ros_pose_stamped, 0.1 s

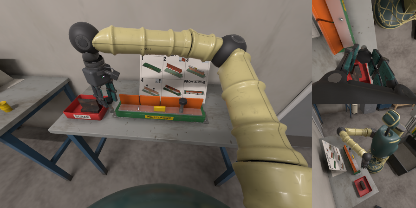R 540 162 970, 0 1 -100, -77 64 0, 38. Camera 133 -8 1287, 74 -8 -66, -10 -99 0
pose: {position: {x: 0.5399, y: 0.1617, z: 0.9705}, orientation: {x: -0.422, y: 0.906, z: 0.003, w: 0.001}}
gripper: {position: 0.0375}

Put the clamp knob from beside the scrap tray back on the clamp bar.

pose: {position: {x: 0.5488, y: 0.1280, z: 0.9730}, orientation: {x: -0.422, y: 0.906, z: 0.001, w: 0.000}}
gripper: {position: 0.0279}
